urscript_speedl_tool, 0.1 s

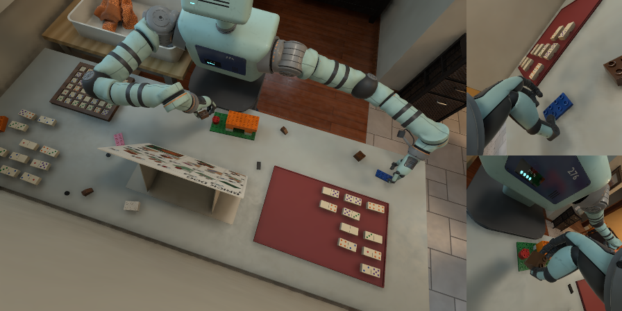R -64 727 473, -1 100 0, 84 0 54, 27, tips 14 20 105, 18 59 105, 3 60 105. L 673 828 283, -2 100 -5, 48 5 87, 27, tips 13 -12 91, 13 -67 92, 5 -37 62. Base. Camera 1597, 6 92 39, 100 -6 0

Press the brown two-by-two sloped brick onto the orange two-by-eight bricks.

speedl(in_tool([-0.069, 0.119, -0.012, 0.03, 0.02, -0.66]), a=5) # right
rq_move(216) # right
set_thumb([-0.015, 0.000, -0.008]) # right
set_index([0.000, 0.000, 0.000]) # right
set_middle([0.000, 0.000, 0.000]) # right
speedl(in_tool([-0.001, 0.005, -0.007, 0.00, 0.00, 0.00]), a=5) # left
rq_move(169) # left
set_thumb([0.000, 0.000, 0.000]) # left
set_index([0.000, 0.000, 0.000]) # left
set_middle([0.000, 0.000, 0.000]) # left
set_base([0.000, 0.000, 0.00])
